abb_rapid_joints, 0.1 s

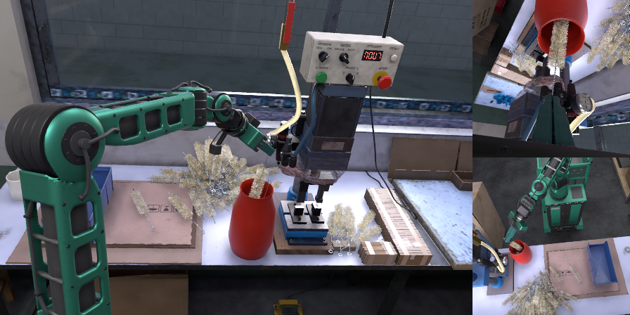R joints -29 15 -63 100 9 28 -153, 835 -435 394, 42 -62 -66, 86 51 7, 1. Camera -87 -236 929, 85 -10 -52, -7 -99 8
MoveAbsJ [-29.4,14.9,-62.6,99.9,9.0,27.9,-153.1], vmax, fine, tool0;
g_MoveTo 1.2;

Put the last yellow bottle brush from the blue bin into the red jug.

MoveAbsJ [-27.8,18.1,-61.0,104.7,6.8,22.2,-153.3], vmax, fine, tool0;
g_MoveTo 0.2;
